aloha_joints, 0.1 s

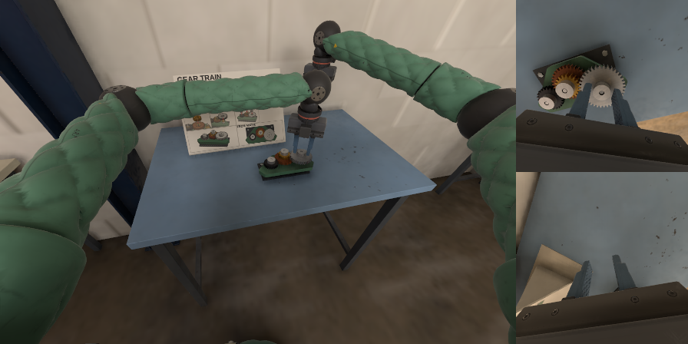R joints 92 33 -80 76 -91 101 71, 941 -200 173, 0 0 -100, -47 -88 0, 35. L joints 90 17 -86 103 90 -94 70, 687 -129 91, 0 0 -100, -27 -96 0, 34. Torso joints 578. Camera 149 1 483, 73 3 -68, 4 -100 0
[1.572, 0.298, -1.498, 1.791, 1.572, -1.642, 1.215, 0.31, 1.611, 0.573, -1.394, 1.321, -1.593, 1.764, 1.240, 0.32, 0.578]

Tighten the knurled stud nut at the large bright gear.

[1.569, 0.297, -1.494, 1.788, 1.573, -1.647, 1.683, 0.31, 1.611, 0.573, -1.394, 1.320, -1.593, 1.763, 1.239, 0.32, 0.578]
